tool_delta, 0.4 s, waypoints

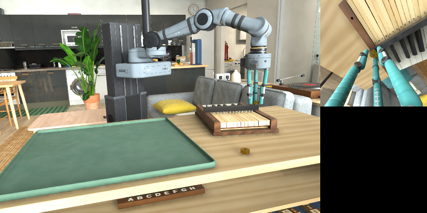R 407 208 1014, 0 100 1, -97 0 -23, 33. Base. Camera 303, -1 21 98, 100 4 0

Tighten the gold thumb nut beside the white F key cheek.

R500500500500500497500 B500500500
